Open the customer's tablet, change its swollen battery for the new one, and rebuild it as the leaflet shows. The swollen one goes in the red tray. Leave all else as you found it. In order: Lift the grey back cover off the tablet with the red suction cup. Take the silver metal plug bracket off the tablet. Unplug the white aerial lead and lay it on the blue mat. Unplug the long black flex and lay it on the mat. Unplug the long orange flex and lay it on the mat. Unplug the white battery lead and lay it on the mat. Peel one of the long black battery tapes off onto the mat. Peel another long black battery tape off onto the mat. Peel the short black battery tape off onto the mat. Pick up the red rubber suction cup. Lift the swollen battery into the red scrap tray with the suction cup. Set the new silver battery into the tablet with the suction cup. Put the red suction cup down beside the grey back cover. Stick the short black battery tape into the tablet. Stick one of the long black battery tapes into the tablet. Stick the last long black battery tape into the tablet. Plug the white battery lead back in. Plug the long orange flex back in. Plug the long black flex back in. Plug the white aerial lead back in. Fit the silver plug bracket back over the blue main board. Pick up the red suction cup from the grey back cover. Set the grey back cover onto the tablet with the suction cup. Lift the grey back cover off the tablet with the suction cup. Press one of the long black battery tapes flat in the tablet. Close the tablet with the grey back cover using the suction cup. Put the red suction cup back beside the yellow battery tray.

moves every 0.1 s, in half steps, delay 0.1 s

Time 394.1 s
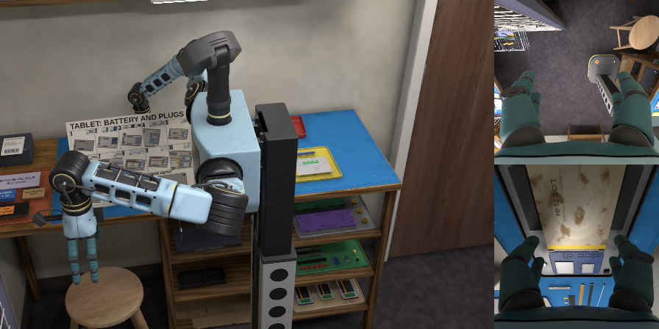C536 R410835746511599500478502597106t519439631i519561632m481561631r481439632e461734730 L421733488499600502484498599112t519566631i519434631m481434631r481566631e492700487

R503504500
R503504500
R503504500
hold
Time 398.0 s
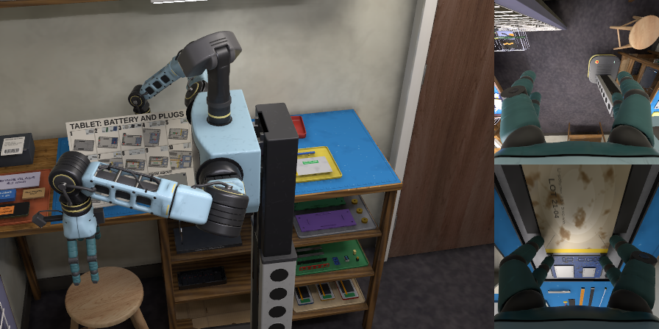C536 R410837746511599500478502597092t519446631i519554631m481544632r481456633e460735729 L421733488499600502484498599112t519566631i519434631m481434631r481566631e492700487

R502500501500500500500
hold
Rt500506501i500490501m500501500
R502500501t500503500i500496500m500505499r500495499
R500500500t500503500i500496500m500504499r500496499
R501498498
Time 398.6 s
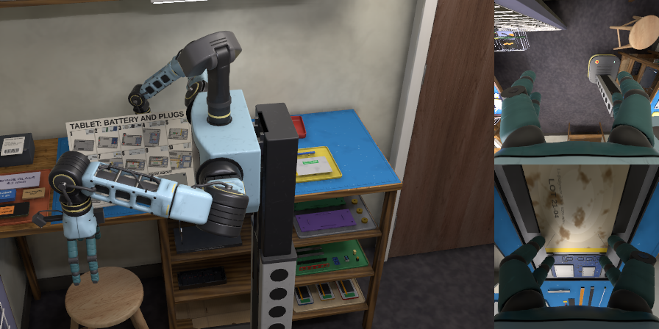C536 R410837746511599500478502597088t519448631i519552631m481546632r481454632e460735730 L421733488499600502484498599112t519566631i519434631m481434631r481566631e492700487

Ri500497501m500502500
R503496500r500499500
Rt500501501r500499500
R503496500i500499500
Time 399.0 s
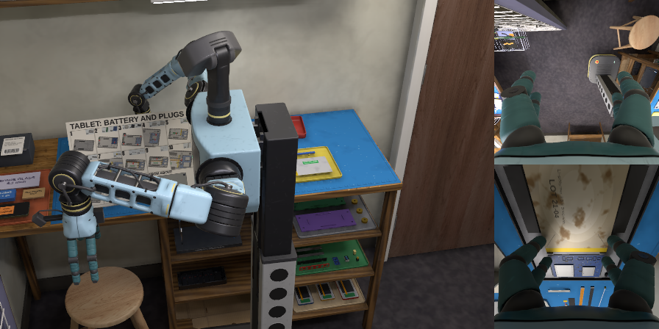C536 R410836746511599500478502597085t518450631i519551631m481549632r481451632e461735730 L421733488499600502484498599112t519566631i519434631m481434631r481566631e492700487

R501496498m500501500r500499500
hold
R502496501
R502494501t500499499i500501500m500502499r500497499
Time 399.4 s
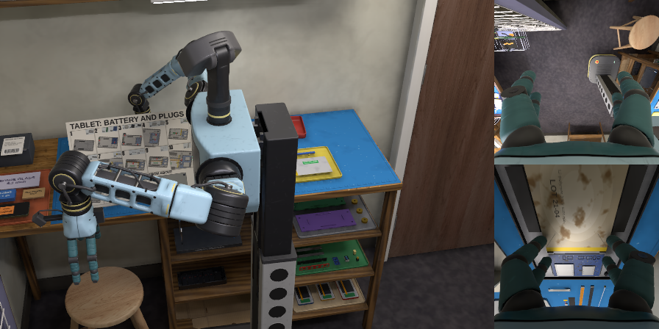C536 R410836746511599500478502597084t518450632i519550631m481550632r481451632e461735730 L421733488499600502484498599112t519566631i519434631m481434631r481566631e492700487

hold
R501500498
Rt500499500i500501500m500501500
hold
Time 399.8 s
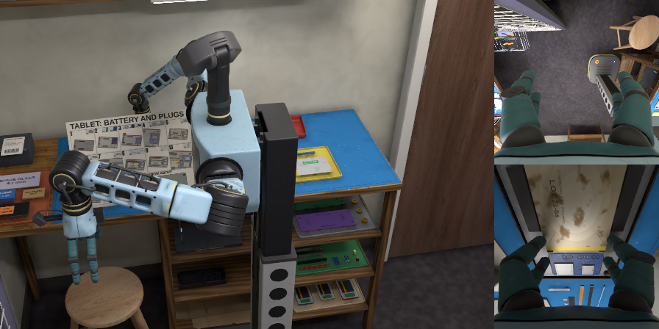C536 R410836746511599500478502597086t518449631i519551631m481551631r481448631e461735730 L421733488499600502484498599112t519566631i519434631m481434631r481566631e492700487

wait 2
R503496500 L503496500
R503484500e500486500 L503486500e500486500
R503468500e500468500 L503468500e500468500
R503448500e500452500 L504450498e499450502
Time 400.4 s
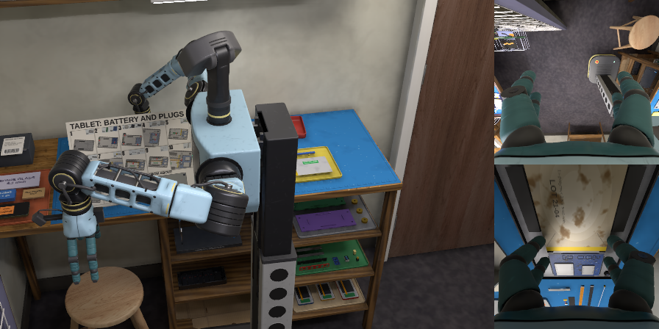C536 R410834746511599500478502597087t518448631i519551631m481552631r481448631e461733730 L421731488499600502484498599112t519566631i519434631m481434631r481566631e492698487

R503434500e504442501 L504436498e498440503
R501432498e504440501 L504434498e498440503
R501436498e503442500 L503438500e498442503
R501446498e498448499 L503446500e499446502
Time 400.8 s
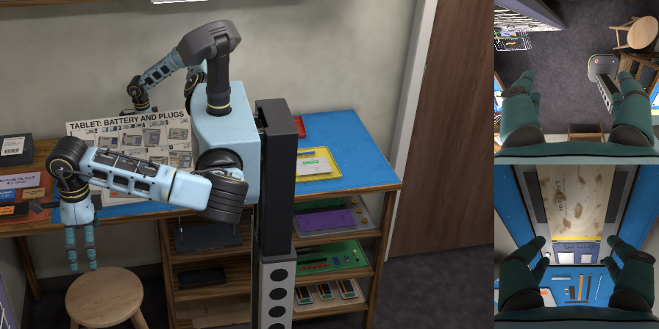C536 R410825746511599500478502597087t518448631i519551631m481552631r481448631e462723730 L421722488499600502484498599112t519566631i519434631m481434631r481566631e492688488

R501450498e498450499 L501448498e500448500
R501450498e498450499 L501450498e498448499
R501454498e496452499 L503456500e501450496
R503468500e494464501 L504470498e501464496
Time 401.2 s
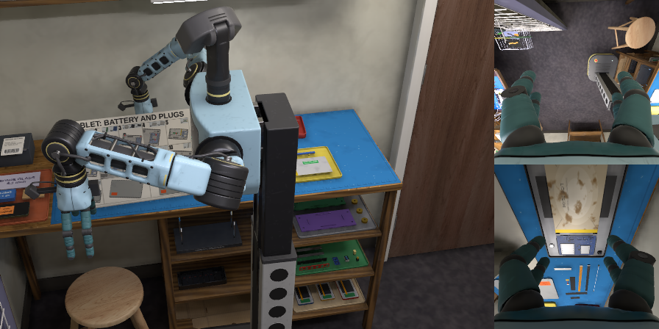C536 R409816746511599500478502597087t518448631i519551631m481552631r481448631e461715730 L421713488499600502484498599112t519566631i519434631m481434631r481566631e492680487

hold
hold
hold
hold
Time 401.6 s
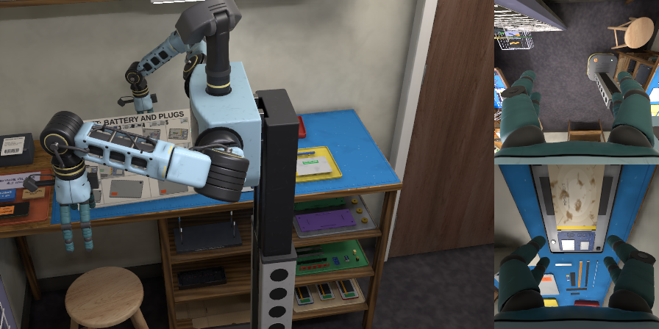C536 R410814746511599500478502597087t518448631i519551631m481552631r481448631e461712730 L421711488500600502484498599112t519566631i519434631m481434631r481566631e492677487

Rt500499500i500502500m500501500r500499500
Rt500495501i500506501m500505501r500495501
Rt500490501i500511501m500510501r500490501
Rt500490501i500512500m500512500r500488500 L503500500
Rt500491499i500509499m500509499r500491499
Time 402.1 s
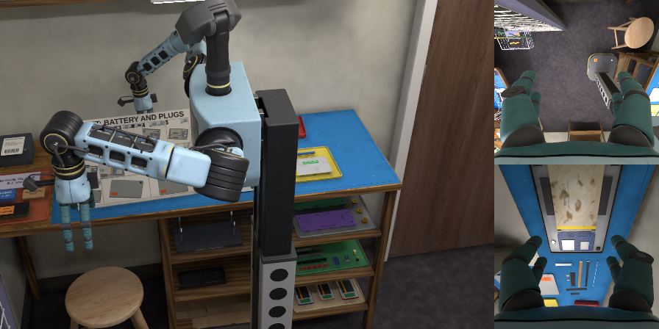C536 R410814746511599500478502597106t518439632i519561632m481561632r481439632e461712730 L421711488499600502484498599112t519566631i519434631m481434631r481566631e492677487

hold
hold
hold
R520502500502508501500t500502500i500498500m500498500r500502500
R536504502500516503500t500512500i500488500m500488500r500513500
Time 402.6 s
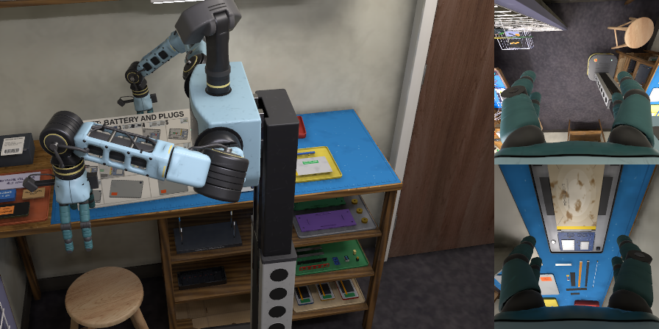C536 R410814746511599500479502598112t518435631i519565631m481565631r481435631e461712730 L421711488500600502484498599112t519566631i519434631m481434631r481566631e492677487

R555506504500528503500t500512500m500488500
R565506504501534506500t500511500i500489500m500489500r500512500
R571508506501540506500t500511500i500490500m500489500r500511500
R574508506501542506500t500512500i500490500m500489500r500512500
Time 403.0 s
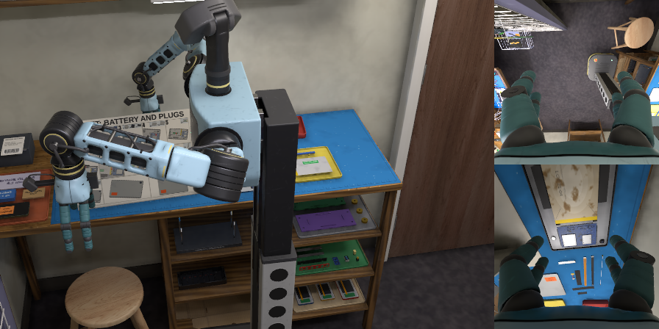C536 R417815747509600500493501600089t518448631i519553632m481553631r481448631e466707730 L421711488500600502484498599112t519566631i519434631m481434631r481566631e492677487

R576510506501542506500t500511500i500490500m500489500r500512500
R575510504501542506500t500511500i500490500m500489500r500511500
R576512506501542506500t500510500i500490500m500489500r500510500
R578510507501542506500t500505500i500490500m500495500r500505500
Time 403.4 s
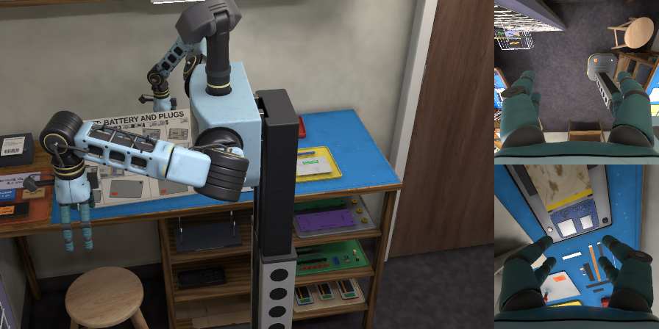C536 R430817748505600498520501598060t518464631i519540632m481538631r481463631e470702729 L421711488500600502484498599112t519566631i519434631m481434631r481566631e492677487

R578510507501540506500t500503500i500496500m500495500r500504500
R578510504501540506500i500500499m500499500r500501500
R577510501501540506500t500506499i500494499m500492499r500508499
R576510496501542506500t500501500i500499500m500499500r500501500
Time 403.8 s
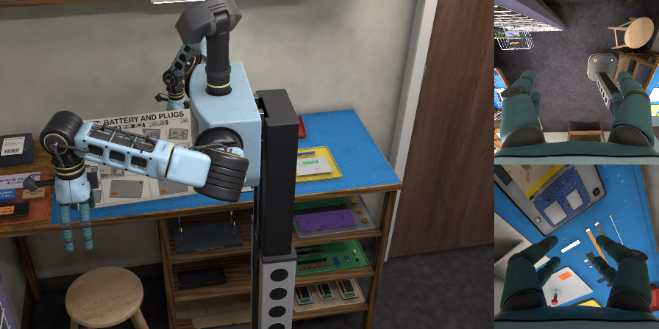C536 R440819749501600498539501592053t518467631i519536631m481535631r481466631e474699729 L421711488500600502484498599112t519566631i519434631m481434631r481566631e492677487

R577510488500542503500i500498500m500499500
R576512483502542501500
R577514476500542500500m500501500
R576514470500542500500
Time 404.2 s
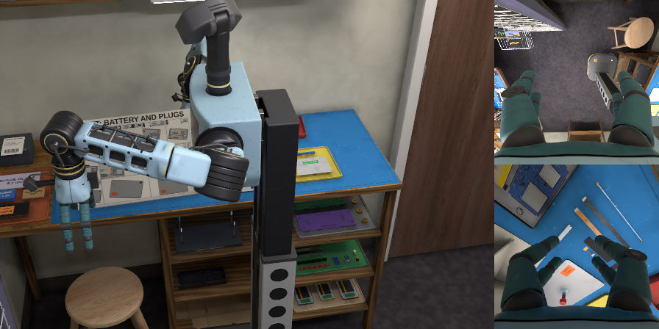C536 R453821747499600499562502578049t518468631i519533631m481532631r481467631e476697728 L421711488499600502484498599112t519566631i519434631m481434631r481566631e492677487

R577514468500542500500
R577514468500542500500
R574514469500542500500
R573514468498542499500
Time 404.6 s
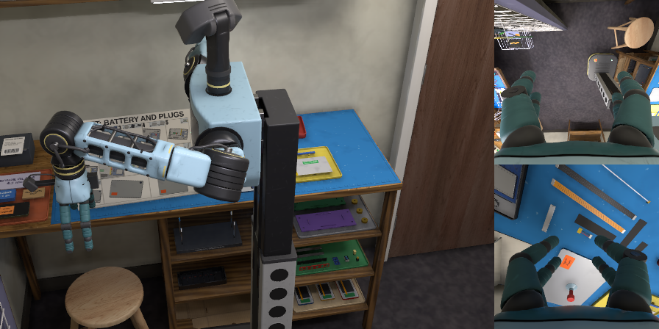C536 R463823743499600499577502563049t518468631i519533631m481533631r481467631e478696727 L421711488499600502484498599112t519566631i519434631m481434631r481566631e492677487

R571514464498540499500
R564514459498538499500
R556514450500534500500
R547514442500530500500
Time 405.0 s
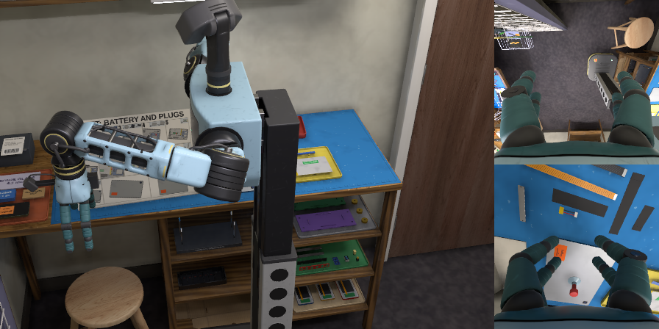C536 R475826737498600499591502542049t518468631i519533631m481533631r481467631e481696727 L421711488499600502484498599112t519566631i519434631m481434631r481566631e492677487

R537514438500526500500
R530512438500522500500
R523510444498518499500
R518508453498514499500
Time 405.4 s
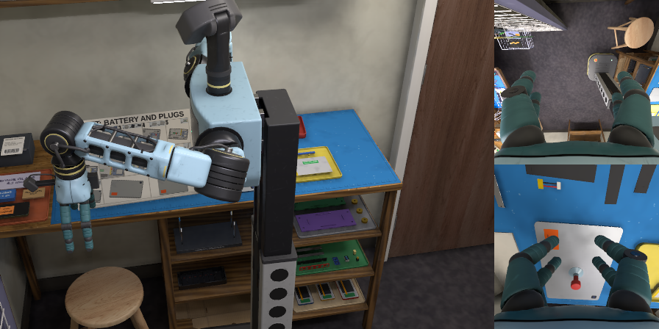C536 R480828727498600499596502529049t518468631i519533631m481533631r481467631e478698728 L421711488499600502484498599112t519566631i519434631m481434631r481566631e492677487

R513506470
hold
R504500495500502500500
hold
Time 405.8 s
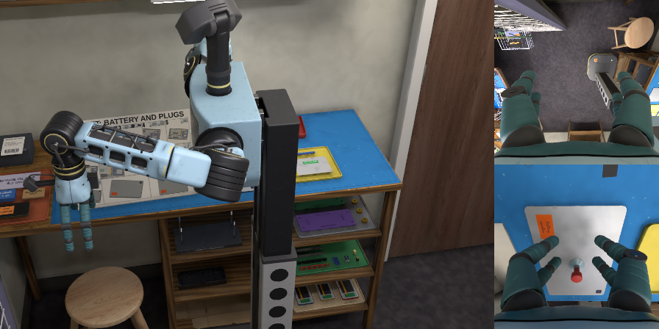C536 R482829724498600499597502526049t518468631i519533631m481533631r481467631e477699728 L421711488499600502484498599112t519566631i519434631m481434631r481566631e492677487

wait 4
R500502500
hold
hold
R500500500
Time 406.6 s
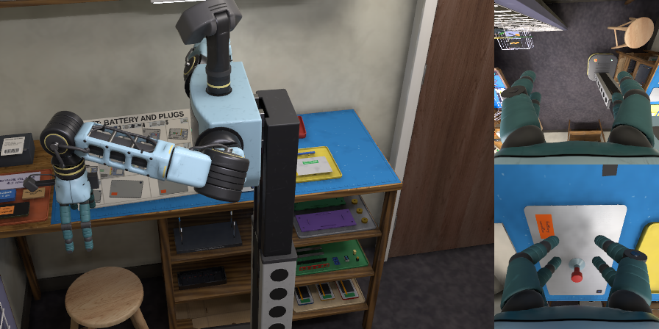C536 R482829724498600499597502525049t518468631i519533631m481533631r481467631e477699728 L421711488499600502484498599112t519566631i519434631m481434631r481566631e492677487

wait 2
R505502486t500505500i500495500m500495500r500505500
R508506473
R512510459t500505500i500495500m500495500r500505500e465520506
R512512451t500503499i500497499m500497499r500504499e457528507
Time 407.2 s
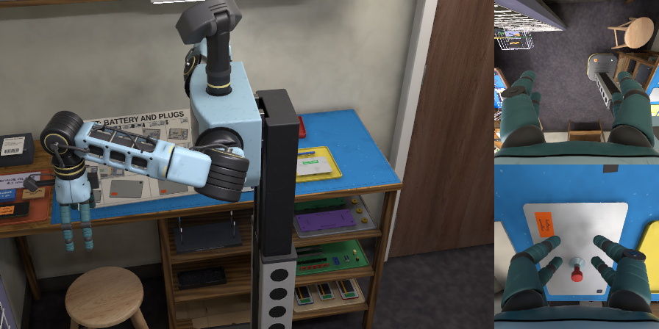C536 R482830721498600499597502525042t518472631i519530631m481529631r481471631e475701729 L421711488499600502484498599112t519566631i519434631m481434631r481566631e492677487

R514512445t500509498i500486497m500486497r500514497e452534506
R514512443t500504499i500495499m500495499r500505499e458538506
R513512444501500498500t500499501i500500501m500501501r500499501e465540503
R513512447t500496501r500495501e470538502
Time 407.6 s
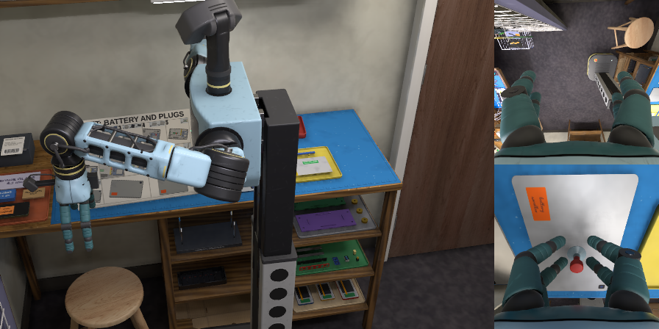C536 R484832711498600499597502525029t519477630i519522630m481522630r481478630e468706730 L421711488499600502484498599112t519566631i519434631m481434631r481566631e492677487

R511512456e477536500
R511510463i500502500
R508506476
hold
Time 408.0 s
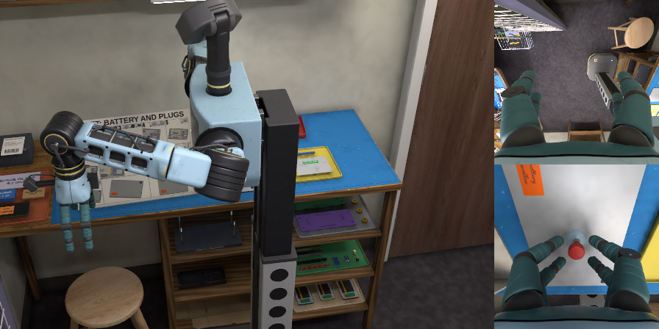C536 R486834705499600500597501525035t518474631i519526631m481526631r481474631e465712730 L421711488499600502484498599112t519566631i519434631m481434631r481566631e492678487

hold
hold
hold
Rt500505500i500495500m500494500r500505500
R500502500
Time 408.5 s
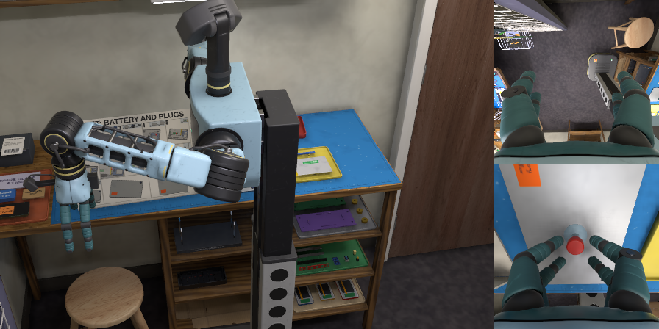C536 R486834704499600500597501525034t518475631i519525631m481525631r481475631e465712730 L421711488499600502484498599112t519566631i519434631m481434631r481566631e492678487

Rt500505500m500494500
Rt500505500i500495500m500494500r500504500
Rt500505500i500495500m500494500r500504500
Rt500505500m500494500r500504500
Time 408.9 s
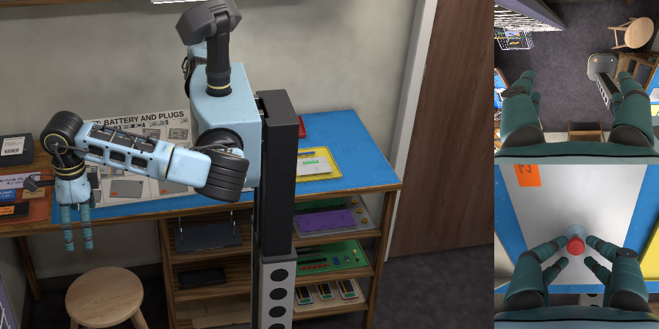C536 R486834704499600500597501525021t518482631i519519631m481518631r481481631e465712730 L421711488499600502484498599112t519566631i519434631m481434631r481566631e492678487

Rt500505500i500495500m500494500r500504500
Rt500505500i500495500m500494500r500504500
Rt500505500m500494500r500504500
Rt500500499i500495500m500494500r500504500
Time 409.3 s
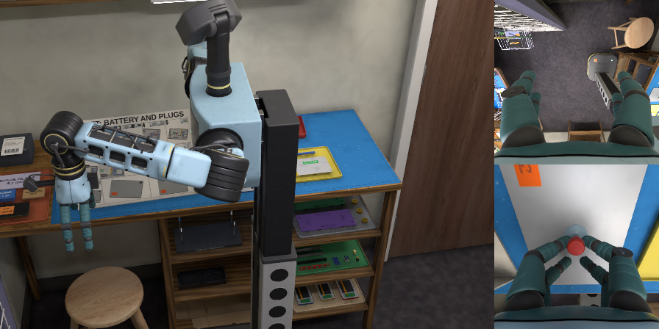C536 R486834704499600500597501525010t518488631i519514631m481510631r481486631e465712730 L421711488499600502484498599112t519566631i519434631m481434631r481566631e492678487

Rt500499500i500495500m500494500r500504500
Ri500501500m500495500r500504500
Rr500504500
Ri500501500r500504501
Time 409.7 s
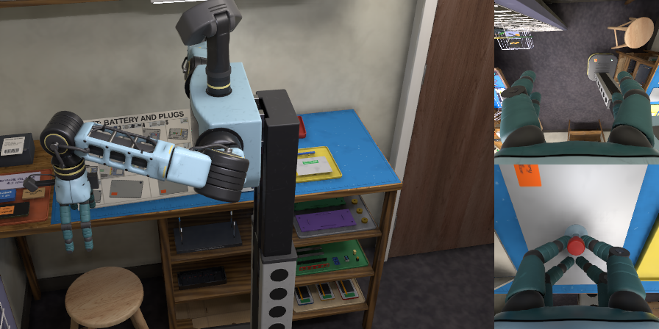C536 R486834704499600500597501525012t518486631i519514631m481505632r481490631e465712730 L421711488499600502484498599112t519566631i519434631m481434631r481566631e492678487

R500500500r500504501
Rr500505500
Rt500506498i500492497m500491496r500508496
Rt500516493i500477489m500477486r500522487
Rt500502499i500497499m500495498r500505498
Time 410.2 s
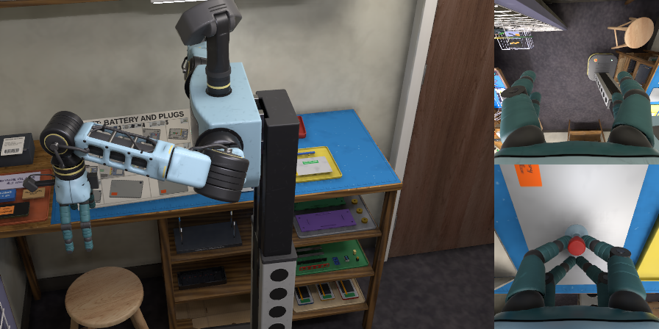C536 R486834704499600500597501525007t518489631i519512631m481504631r481493631e465712730 L421711488499600502484498599112t519566631i519434631m481434631r481566631e492678487

Rt500510496i500483492m500482490r500519491
Rt500519490i500471482m500470479r500531480
R501500498t500524486i500464475m500464471r500537472
Ri500465476
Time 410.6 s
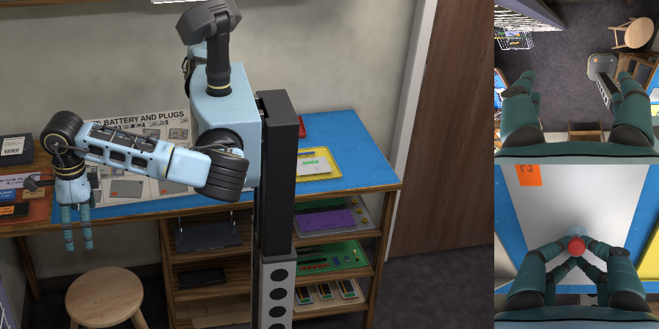C536 R486834704499600500597501525005t518490630i519511630m481504631r481495631e465712730 L421711488499600502484498599112t519566631i519434631m481434631r481566631e492678487

hold
Rr500535473
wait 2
R500502500
R500504500
R500506500
R502508501
hold
